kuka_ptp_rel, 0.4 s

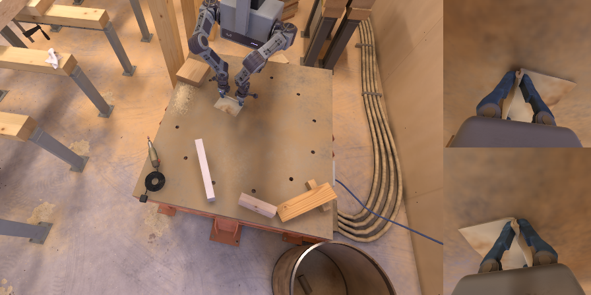R joints 91 -12 36 107 36 13 -68, 223 -47 570, 0 0 -100, -100 0 0, 4. L joints 96 -12 26 113 26 16 -69, 224 92 570, 0 0 -100, 100 -1 0, 5. Torso joints 327. Base. Camera 1091 440 1766, -39 -23 -89, -49 87 -1

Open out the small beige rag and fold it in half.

R: PTP_REL {A1 5.62, A2 3.61, A3 1.90, A4 0.83, A5 0.18, A6 -5.05, A7 0.61}
R: GRIP(0.0)
L: PTP_REL {A1 7.37, A2 1.46, A3 1.41, A4 -0.71, A5 -1.02, A6 -7.98, A7 -5.04}
L: GRIP(6.7)
